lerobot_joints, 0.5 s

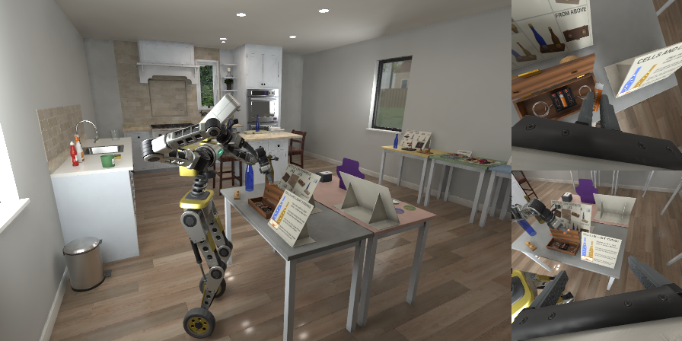R joints 58 125 -33 113 -24 71 -57, 303 -358 534, 53 59 -61, 81 -57 14, 110. L joints 56 38 -57 124 -127 100 67, 422 118 243, 36 -10 -93, -6 -99 8, 13. Torso joints 448. Base. Camera 456 -1554 777, -8 96 -26, 100 8 0
{"right_j1.pos": 57.8, "right_j2.pos": 124.6, "right_j3.pos": -33.0, "right_j4.pos": 112.9, "right_j5.pos": -23.7, "right_j6.pos": 71.0, "right_j7.pos": -57.0, "right_grip.pos": 100, "left_j1.pos": 55.6, "left_j2.pos": 38.3, "left_j3.pos": -57.0, "left_j4.pos": 124.3, "left_j5.pos": -126.7, "left_j6.pos": 99.9, "left_j7.pos": 66.5, "left_grip.pos": 12, "t1.pos": 448.2, "forward.pos": 0.0, "left.pos": 0.0, "turn_left.pos": 0.0}

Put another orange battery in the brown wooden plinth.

{"right_j1.pos": 57.6, "right_j2.pos": 124.5, "right_j3.pos": -32.8, "right_j4.pos": 113.0, "right_j5.pos": -23.7, "right_j6.pos": 70.8, "right_j7.pos": -56.8, "right_grip.pos": 100, "left_j1.pos": 55.5, "left_j2.pos": 38.7, "left_j3.pos": -56.9, "left_j4.pos": 124.5, "left_j5.pos": -126.7, "left_j6.pos": 99.8, "left_j7.pos": 66.5, "left_grip.pos": 0, "t1.pos": 448.2, "forward.pos": 1.2, "left.pos": 0.1, "turn_left.pos": 11.9}
